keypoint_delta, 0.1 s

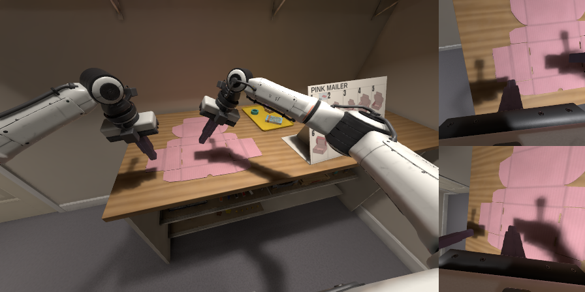R -67 350 453, -49 87 7, 87 47 17, 0. L -233 355 370, 4 98 21, 98 -9 20, 0. Base. Head -14 40. Camera 1260, 0 65 76, 100 0 0

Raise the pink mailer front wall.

R527529535481486506479489505 L526520522500500502500500502 B500500500
